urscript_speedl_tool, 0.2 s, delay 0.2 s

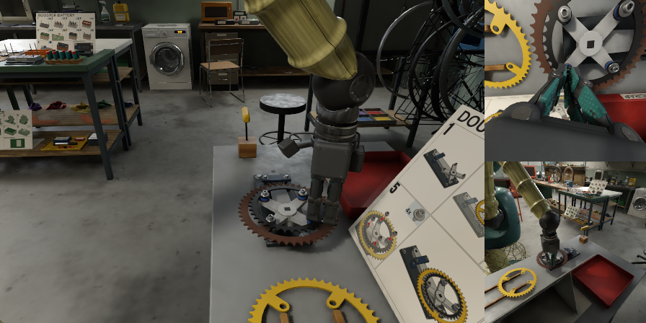R 145 348 449, 0 100 -1, 29 1 96, 9. Base. Camera 1312, 0 48 87, 100 0 0

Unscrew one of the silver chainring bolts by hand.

speedl(in_tool([0.009, 0.031, 0.000, 0.01, 0.02, -2.18]), a=5)
rq_move(241)
set_base([0.000, 0.000, 0.00])
